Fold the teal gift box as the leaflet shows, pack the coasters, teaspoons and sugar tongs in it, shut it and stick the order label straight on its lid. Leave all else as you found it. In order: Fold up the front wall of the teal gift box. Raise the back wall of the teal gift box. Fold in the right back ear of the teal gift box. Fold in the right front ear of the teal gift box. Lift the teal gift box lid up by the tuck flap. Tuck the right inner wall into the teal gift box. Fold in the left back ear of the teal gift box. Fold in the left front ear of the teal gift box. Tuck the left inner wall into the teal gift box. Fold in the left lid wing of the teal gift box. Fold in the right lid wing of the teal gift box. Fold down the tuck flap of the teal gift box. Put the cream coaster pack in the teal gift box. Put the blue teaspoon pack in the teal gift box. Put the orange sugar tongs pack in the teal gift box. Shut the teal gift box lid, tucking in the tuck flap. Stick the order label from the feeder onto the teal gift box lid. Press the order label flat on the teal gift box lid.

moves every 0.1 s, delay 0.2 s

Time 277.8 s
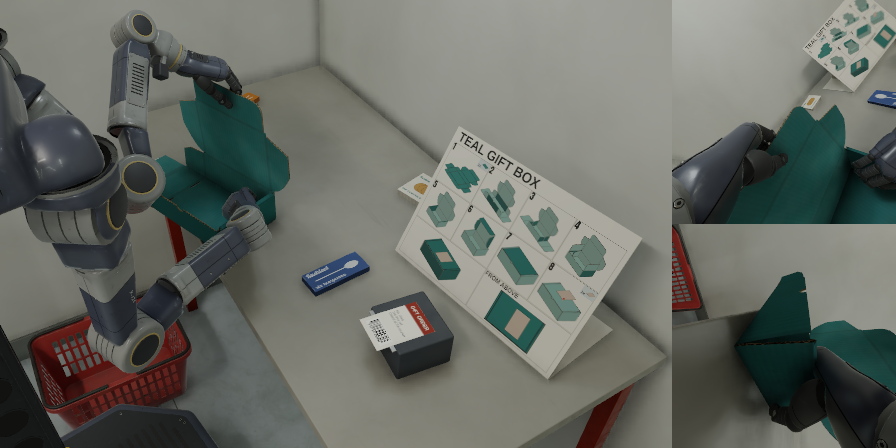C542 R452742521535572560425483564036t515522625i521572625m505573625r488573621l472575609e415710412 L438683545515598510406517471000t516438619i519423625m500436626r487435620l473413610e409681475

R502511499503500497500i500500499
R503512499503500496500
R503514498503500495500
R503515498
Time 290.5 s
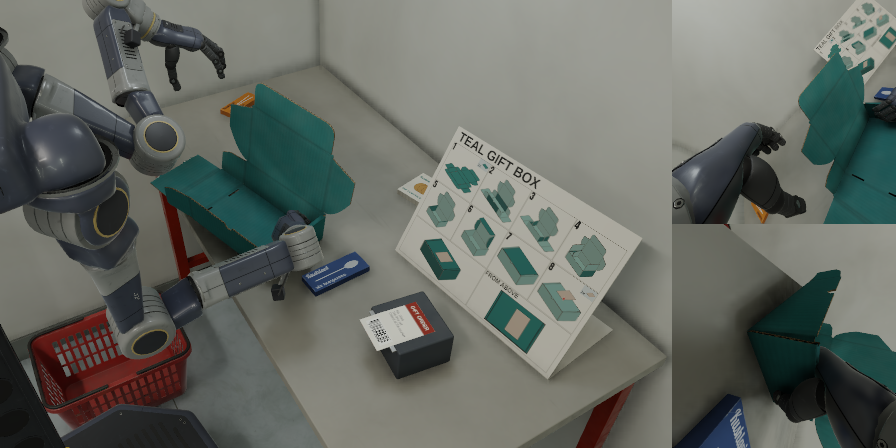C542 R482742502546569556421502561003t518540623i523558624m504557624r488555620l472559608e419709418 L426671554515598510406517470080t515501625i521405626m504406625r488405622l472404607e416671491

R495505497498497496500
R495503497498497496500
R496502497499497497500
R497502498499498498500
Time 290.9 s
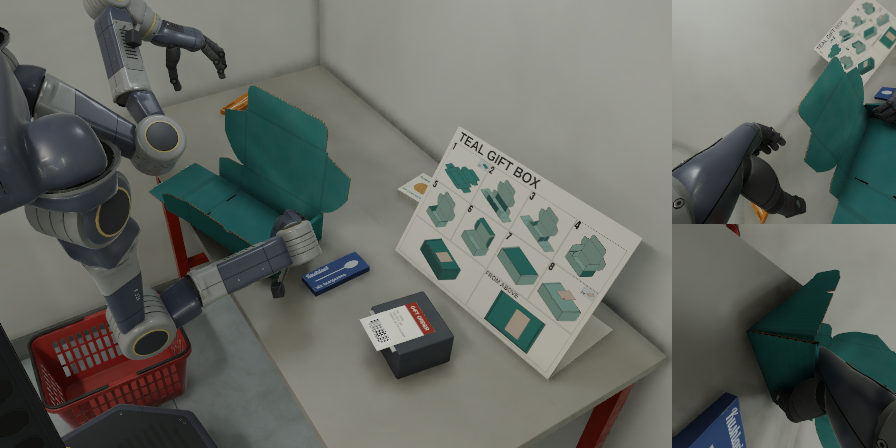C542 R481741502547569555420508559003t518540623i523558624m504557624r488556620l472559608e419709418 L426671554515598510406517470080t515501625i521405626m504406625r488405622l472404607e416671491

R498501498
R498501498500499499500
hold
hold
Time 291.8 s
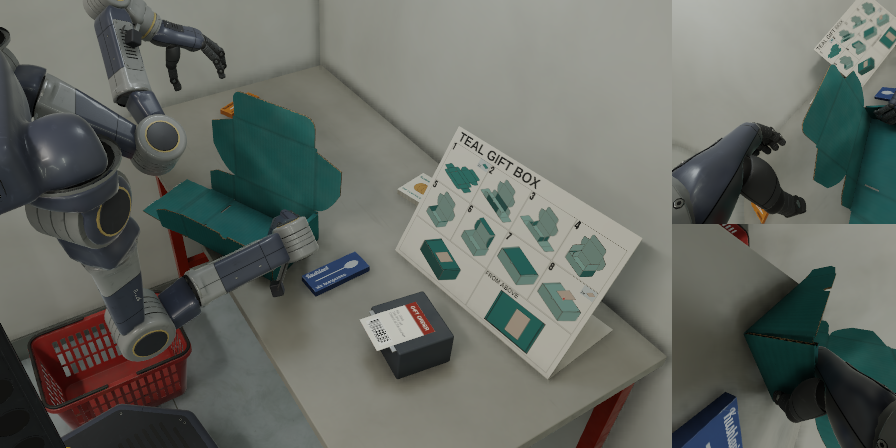C542 R481741502548569555418511557003t518540623i523558624m504557624r488556621l472559608e418709417 L426671554515598510406517470080t518499625i521404625m504405625r488405622l472404607e416671491

Lt518421454i504468477m501457482r496459480l490478484
Lt487438460i503481484m501473485r497472483l491479483
Lt479466478i502491491m501486489r498485487
Lt489490494m500492492r499493493
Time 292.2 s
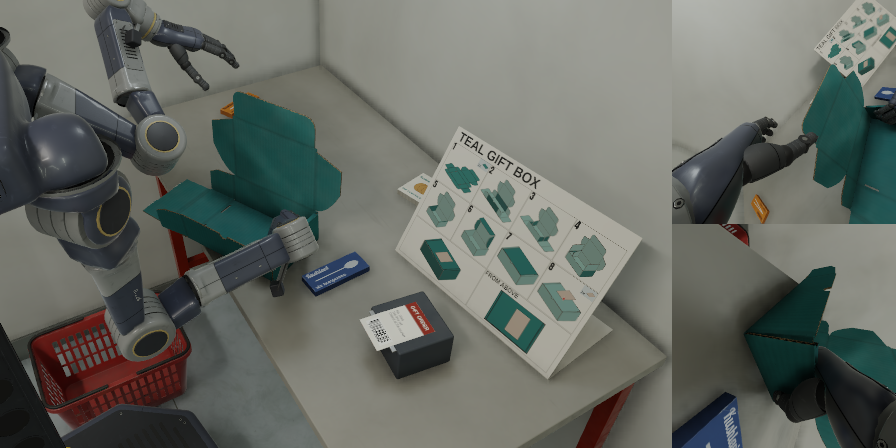C542 R481741502548569555418511557003t518540623i523558624m504557624r488556621l472559608e418709417 L426671554515598510406517470043t576418588i526362602m504358613r484365607l465389598e416671491

Lt494497500m500494494l498497496
L500499500l499499499
L501498502502501500500
L504496507504504501500t499499499
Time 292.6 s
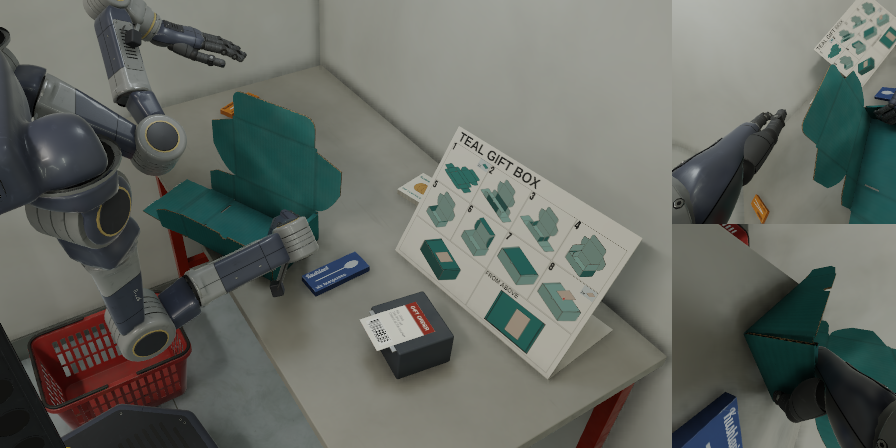C542 R481741502548569555418511557003t518540623i523558624m504557624r488556621l472559608e418709417 L426671554515598510406517470030t558398575i527357597m505347603r483355597l461380589e416671491

L507495513507507501500e497504514
Re498500504 L510493518510509501500t501500499l500500499e494508519
L513493521512512502500t500500499e491509524
L515494523512515503500e488509528
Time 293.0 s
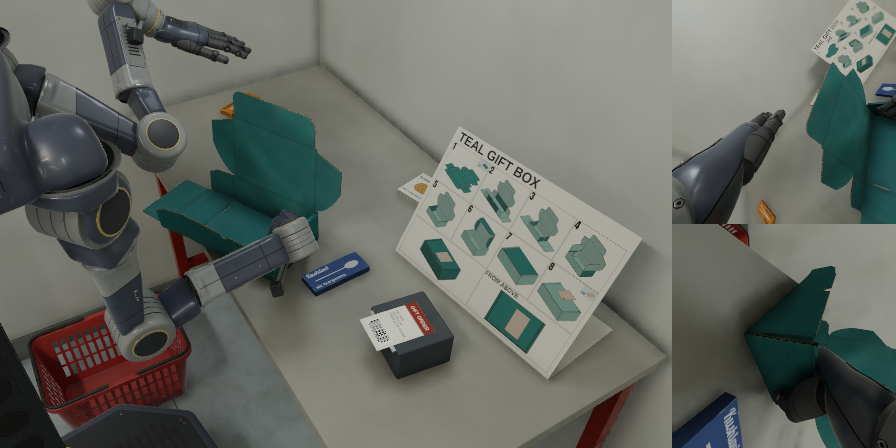C542 R481741502548569555418511557003t518540623i523558624m504557624r488556621l472559608e418709418 L428669559514597517404518478029t556396575i527357597m505347602r483355597l461380589e415673496

L515498525513517504500l499497497e485511531
L515504526513519505500l499496494e481512533
L514511525511520506500e477513534
L512519524508521506500e472513535
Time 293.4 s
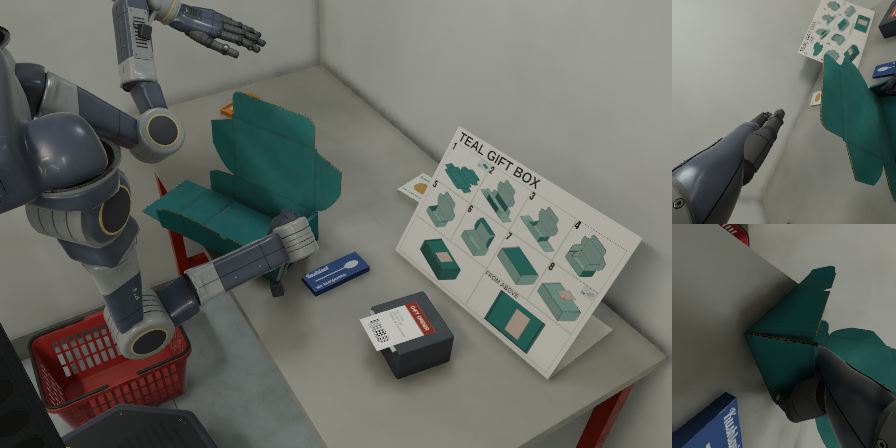C542 R480741502548569555418511557003t518540623i523558624m504557624r488556621l472559608e418709418 L435668570514594532401514505029t556396574i527357597m505347602r483355597l461380589e409677510

L507528522505521506500e468514534
L501538520502521506500e465514531
L495547517498520506500e462513528
L488553513493518505500e459512525
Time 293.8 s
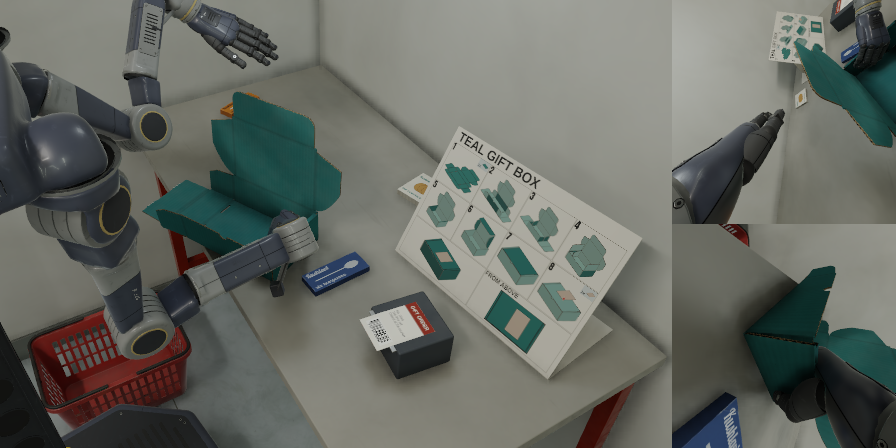C542 R480741502548569555418511557003t518540623i523558624m504557624r488556621l472559608e418709418 L440678581515592536407501536029t556396574i527357597m505347602r483355597l461379588e395683524

Ri497482492r501495498 L481557510490515503500e458512521
L474560505488512501500e458512515
L470559501486508499500e460510511
L467555497485505498500e463509507
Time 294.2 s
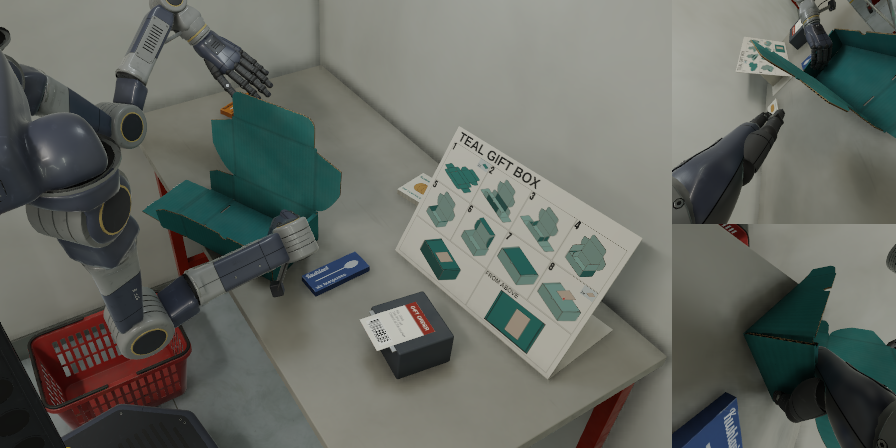C542 R480741502548569555418511557003t518539623i524558624m504557624r488556620l472559608e418709418 L432705586517597519420502560029t556396574i527357597m505347602r483355597l461379588e377688533

L466551494485503498500e466508505
L468546492486500497500e469506502
L470539491488498497500e473505500
L473532490490497497500e478504498
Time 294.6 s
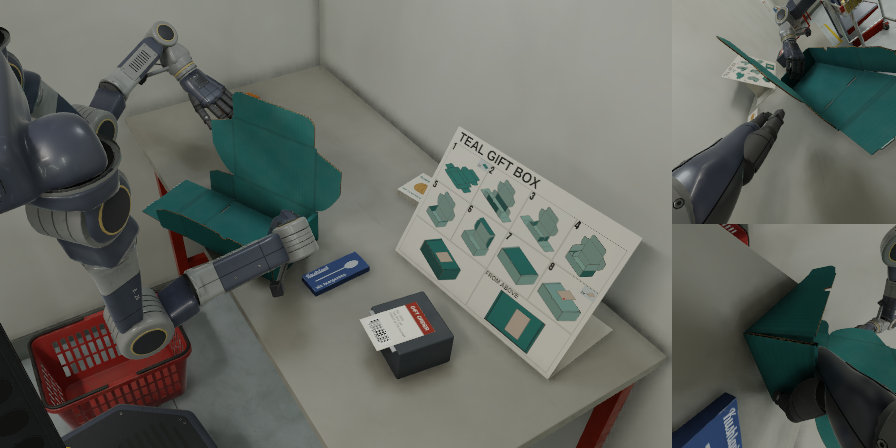C542 R480741502548569555418511557003t518539623i524558624m504557624r488556620l472559608e418709418 L418728583521598496423519562029t556396574i527357597m505347602r483355597l461379588e362692535

L478525491491497497500
L484518493493498498500e488502499
L490511495496498499500
L495504497
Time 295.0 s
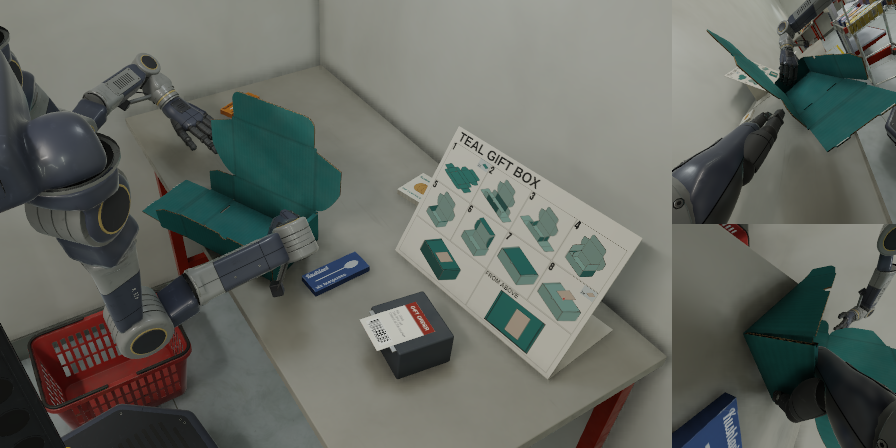C542 R480741502548569555418511557003t518539623i524558624m504557624r488556620l472559608e418709418 L409739579525595484422530556029t556396574i527357597m505347602r483355597l460379588e354693534

L499500498
hold
hold
hold
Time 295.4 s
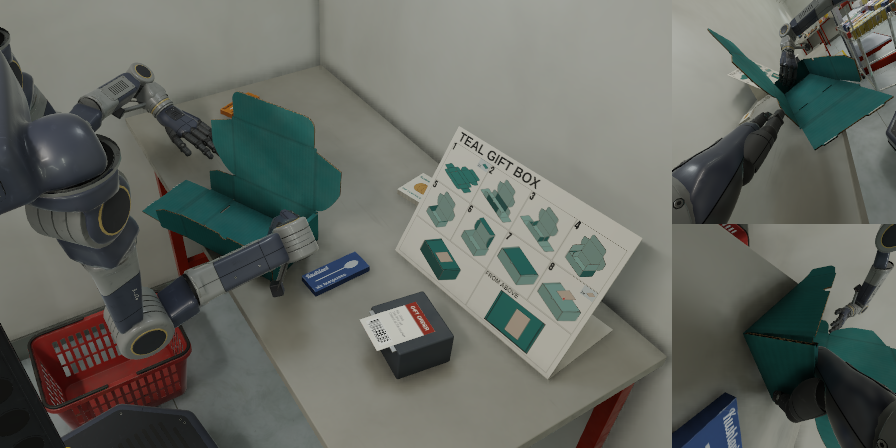C542 R480741502548569555418511557003t518539623i524558624m504557624r488556620l472559608e418709418 L407741578526595482422531554029t556396574i527357597m505347602r483355597l460379588e353694534

hold
L500498498
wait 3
Rt501520491i497490496m500495498r500498499
Rt500501500i500499500m500499500r500499500
Rt500499500i501501500m500502500r500502500l500502500
Rt500498500i501503500m500503500r500503500l500503500
Rt500498499i501504500m500504500r500504500l500505500
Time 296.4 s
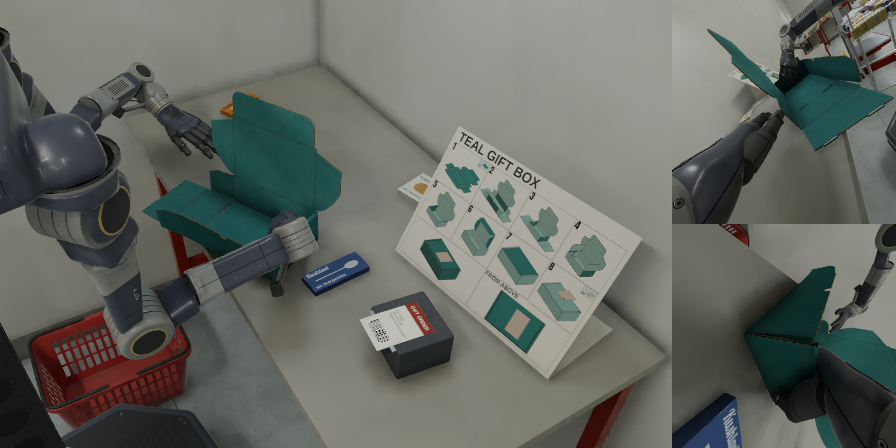C542 R480741502547569555418511557006t518537623i524558624m504558624r488556621l472559608e418709418 L407741578526595482422531554029t556396574i527357597m505347602r483355597l460379588e353694533

Rt499490500i500509501m500508501r500509501l500509500
Rt498479501i499519501m500516501r500515501l500513501
Rt498474501i499524501m500523501r500519501l499522501
Rt499473501i498527500m500527500r500523501l499524499 Ll500501500
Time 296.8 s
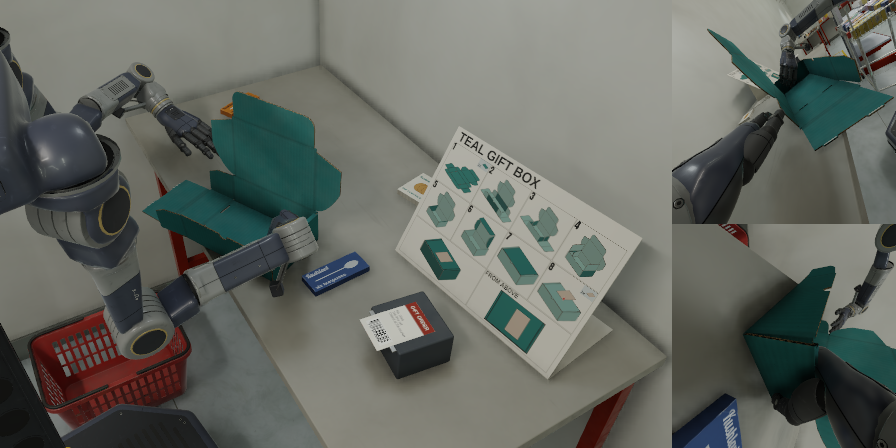C542 R480742502547569555418511557026t517527624i525569625m504567625r488566621l473569609e418709418 L407741578526595482422531554029t556396574i527357597m505347602r483355597l460379588e353694533

Rt499476500i497521500m500523500r499524500l500521496
Rm500515500r499519499
Rr499511499 Ll499496495
hold
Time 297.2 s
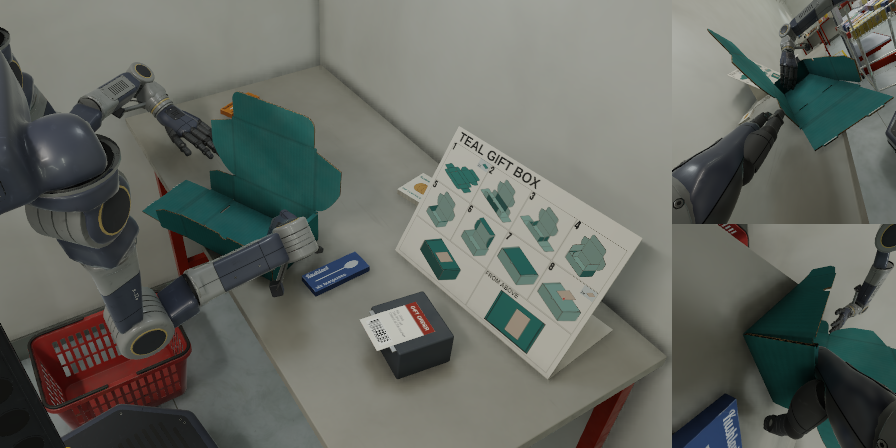C542 R480742502547569555418511557083t515499625i522597626m504595625r488592622l472594607e418709418 L407741578526595482422531554029t556396574i527357597m505347602r483355597l461381590e353694533

Rr500502500l500501500
R500499498
R500497498l500501500
R499493498l500502499
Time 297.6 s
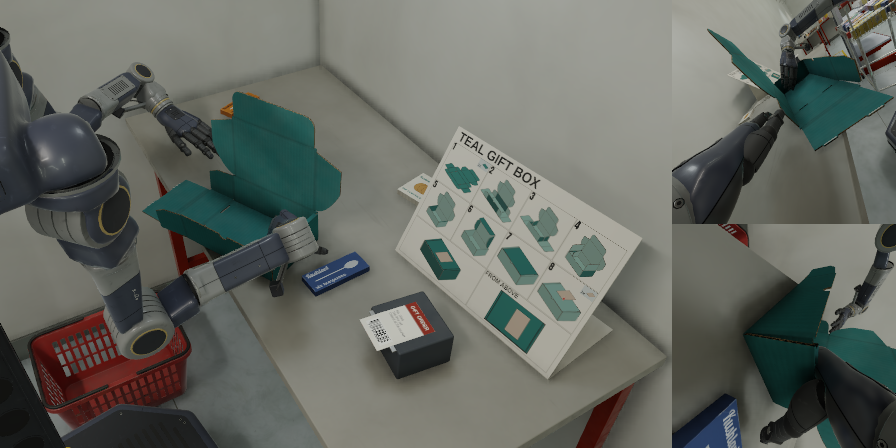C542 R480741502547569555418511557090t515494624i521599626m504599625r487600622l472598606e418709418 L407741578526595482422531554029t556396574i527357597m505347602r483355597l460379588e353694533

R498485497
R497479496500501501500
R496478495499502502500
R496479496497504504500
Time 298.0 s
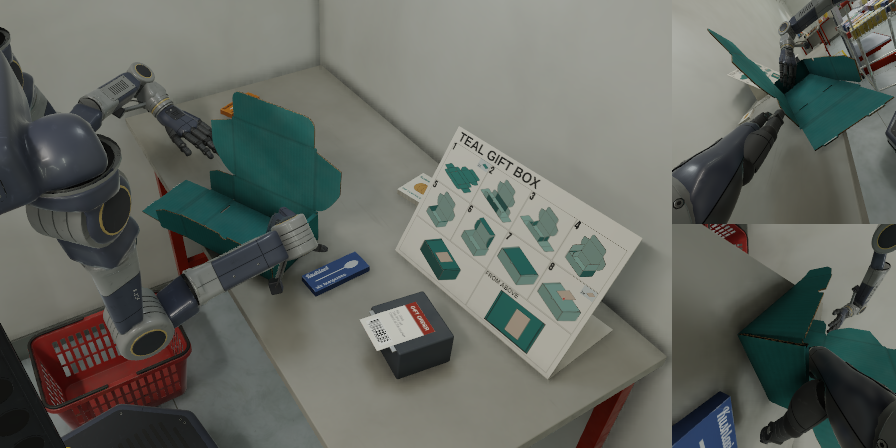C542 R480736501548569555419511557090t515494624i521599626m504599625r487600622l472600605e418709418 L407741578525595482422531554029t556396574i527357597m505347602r483355597l460379588e353694533

R496481498495507506500
R495484499493509508500
R494486500492511510500
R494486499492512511500
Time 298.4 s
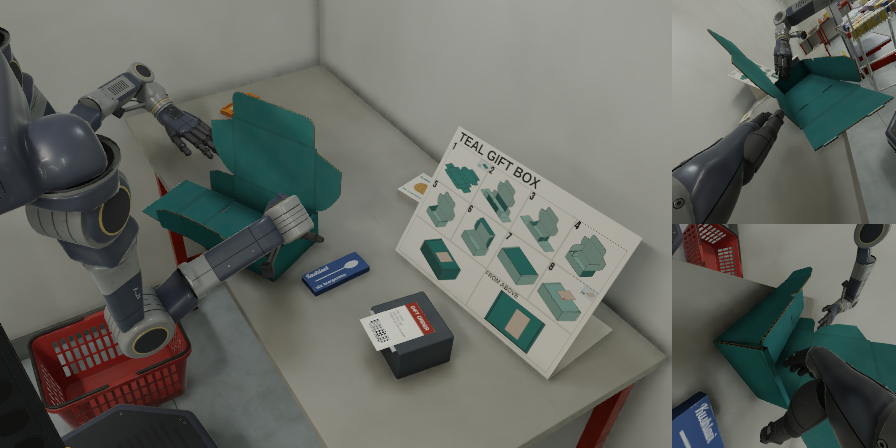C542 R478729500547575547423509563090t515494624i521599626m504599625r487600622l472600605e418709420 L407741578525595482422531554029t556396574i527357597m505347602r483355597l460379588e353694533

R493487499491512511500
R493489499492512511500
R493490500493512511500
R492492501494512510500
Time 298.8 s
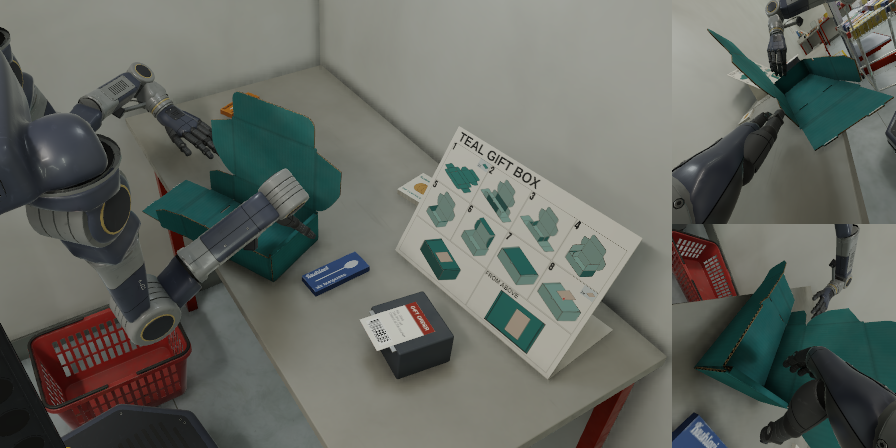C542 R475724499540587529434506575090t515494624i521599626m504599625r487600622l472600605e420707427 L407741578525595482422531554029t556396574i527357597m505347602r483355597l460379588e353694533

R490496503496513509500
R489498505497515509500
R489499506498516509500
R489500506499516508500 Ll500501500
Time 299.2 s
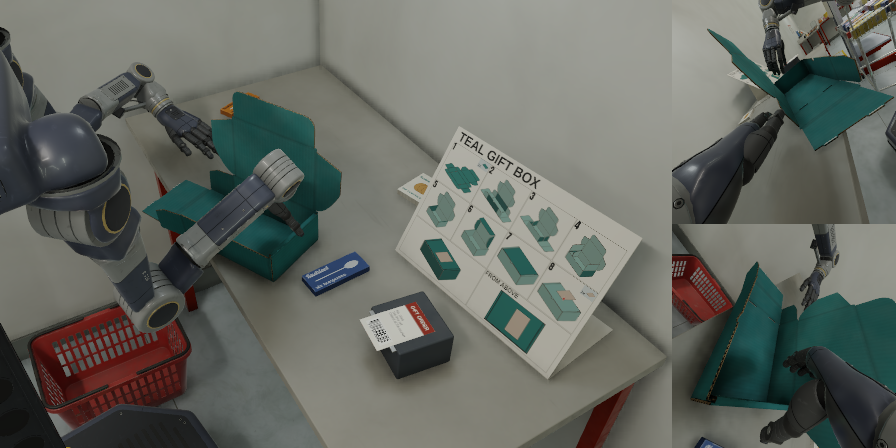C542 R470721501529595513452503587090t515494624i521599626m504599625r487600622l472600605e419706430 L407741578525595482422531554029t556396574i527357597m505347602r483355597l460379588e353694533

R489502506499516508500
R489502506500516508500e491499500
R489501506499516508500 Ll499496495
R489501506499516508500
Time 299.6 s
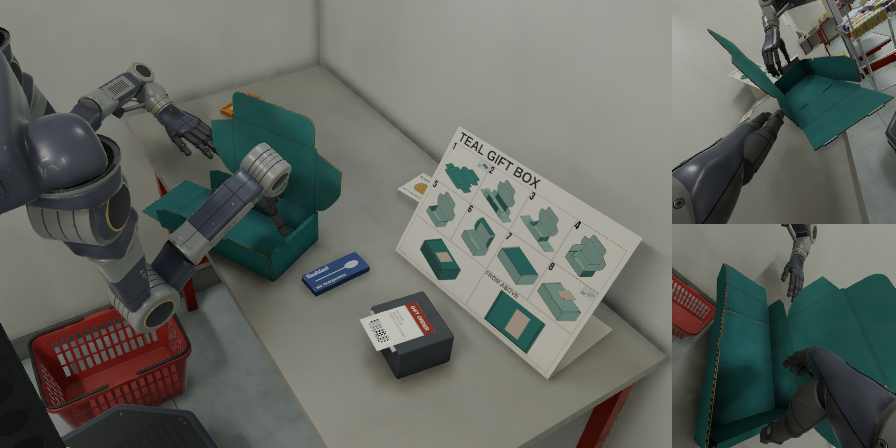C542 R466722503521598506471501596090t515494624i521599626m504599625r487600622l472600605e416706429 L407741578525595482422531554029t556396574i527357597m505347602r483355597l461381590e353694533

R489502506499516508500
R490505506500515507500
R491511506500514506500
R492517505500512506500
